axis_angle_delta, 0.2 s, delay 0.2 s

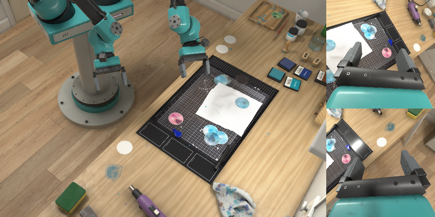R 693 -189 200, 77 -24 -59, -30 -95 1, 93. L 819 118 210, 78 -31 -55, -32 -95 8, 87. Camera 1461 -536 1175, -47 37 -80, 56 82 5

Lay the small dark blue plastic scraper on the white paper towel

right position: -1.9 -2.6 1.0; rotation: 0.05 -0.03 -1.00 2.8
left position: 2.3 -2.0 -1.5; rotation: 0.08 -0.44 0.89 4.2
